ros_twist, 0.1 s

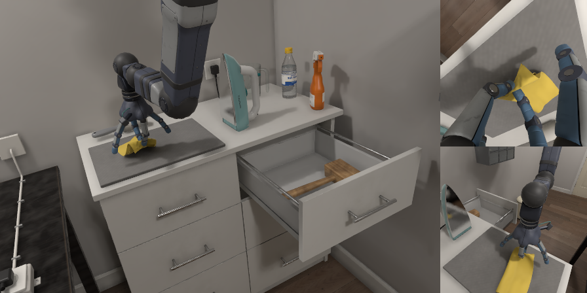R 403 -105 910, 7 -2 -100, 95 -29 7, 1, tips 0 -8 148, 94 0 143, 0 8 147, -96 0 142. Base. Camera -411 496 1359, 56 -69 -46, -80 -58 -11

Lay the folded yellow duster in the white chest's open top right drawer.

twist: {linear: {x: 0.000, y: 0.000, z: 0.000}, angular: {x: 0.00, y: 0.00, z: 0.00}}
gripper: {position: 0.000}
thumb: {thumb_x: 0.000, thumb_y: 0.000, thumb_z: 0.000}
index: {index_x: 0.000, index_y: 0.000, index_z: 0.000}
middle: {middle_x: 0.000, middle_y: 0.000, middle_z: 0.000}
ring: {ring_x: 0.012, ring_y: 0.000, ring_z: 0.005}
cmd_vel: {linear: {x: 0.000, y: 0.000}, angular: {z: 0.00}}
